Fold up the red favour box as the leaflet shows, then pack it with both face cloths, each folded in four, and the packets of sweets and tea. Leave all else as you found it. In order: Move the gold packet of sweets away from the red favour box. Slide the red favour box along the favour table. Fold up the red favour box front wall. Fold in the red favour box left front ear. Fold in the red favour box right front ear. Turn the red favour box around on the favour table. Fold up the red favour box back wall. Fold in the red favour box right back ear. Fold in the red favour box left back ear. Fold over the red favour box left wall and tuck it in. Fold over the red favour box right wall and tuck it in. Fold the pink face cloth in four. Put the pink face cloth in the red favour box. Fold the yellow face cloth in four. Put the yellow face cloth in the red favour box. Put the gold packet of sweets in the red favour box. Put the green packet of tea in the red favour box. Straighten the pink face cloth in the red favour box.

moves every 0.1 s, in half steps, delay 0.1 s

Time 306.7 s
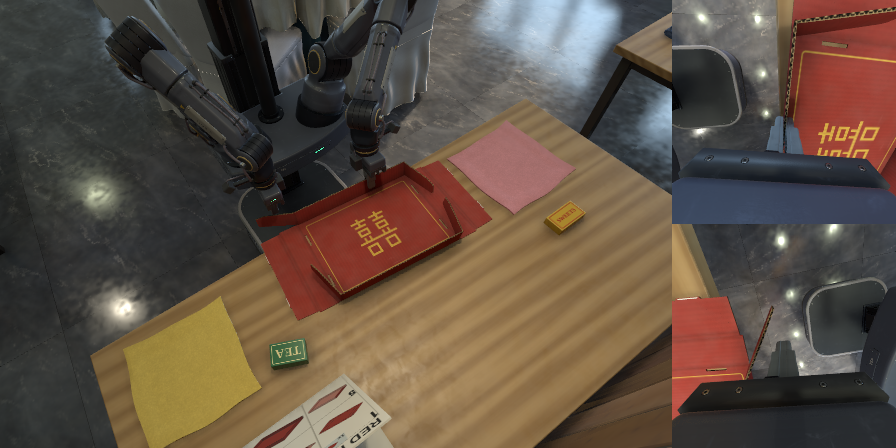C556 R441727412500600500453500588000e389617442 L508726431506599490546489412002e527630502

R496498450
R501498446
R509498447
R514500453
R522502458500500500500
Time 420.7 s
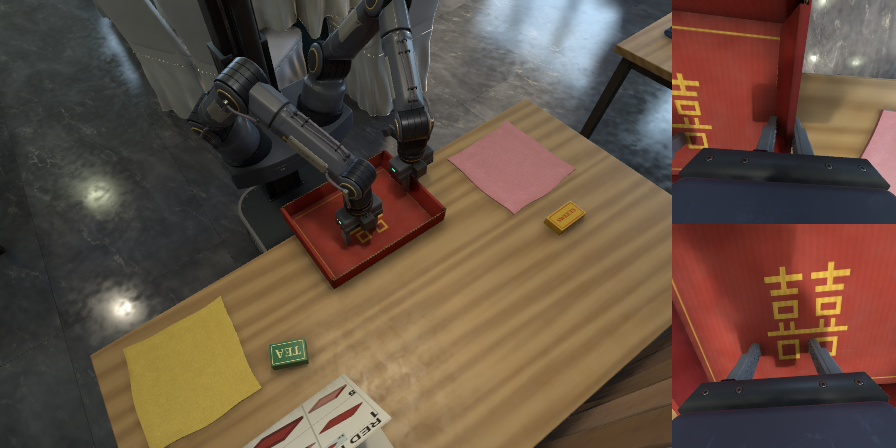C556 R500731393501600500583499555069e441637431 L535728430504600503584495554020e522630495

L511498507
L509496507505500491504
L507494507
hold
hold
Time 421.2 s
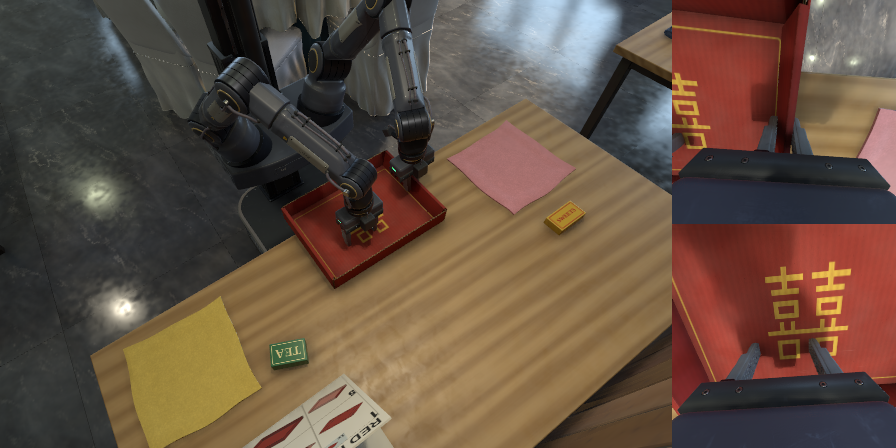C556 R500731393501600500583499555070e441637431 L536727430505600503584494554018e522630495

R496516500 L505496506504500496504
hold
R496518500 L502496504504500496504
hold
L502496504503500494504
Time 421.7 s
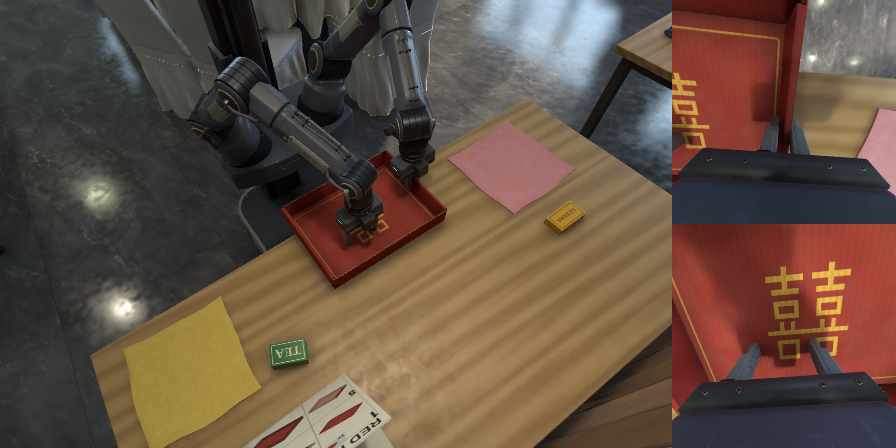C556 R500731393501600500583499555070e441637431 L536727430505600503584494554013e522630495

hold
L500496502503500494504
hold
L500496502504500496504
hold
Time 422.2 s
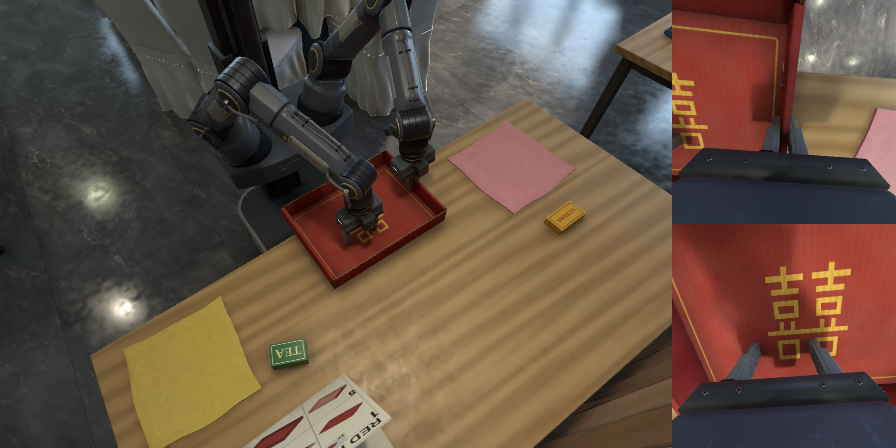C556 R500731393501600500583499555070e441637431 L537727430506600503584493554010e522630495

L502496504
L504498504
hold
hold
hold
hold
hold
L504498504503500494492
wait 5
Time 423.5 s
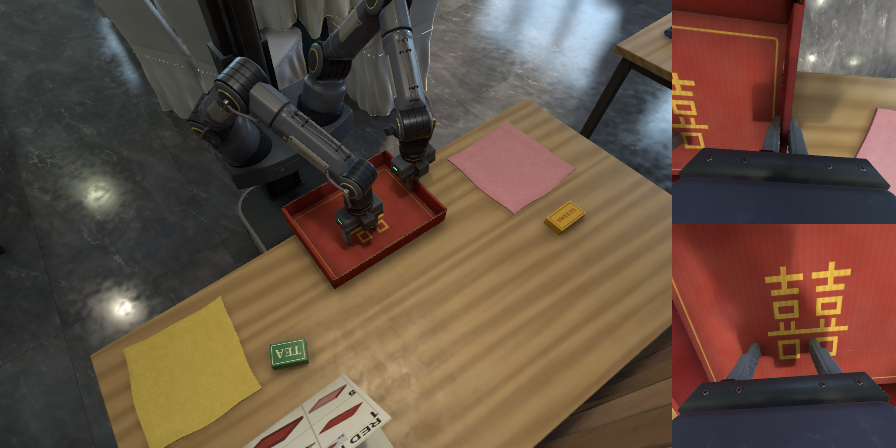C556 R500731393501600500583499555070e441637431 L537727430505600503584494554010e522630495

hold
L498498500500500500500
hold
hold
hold
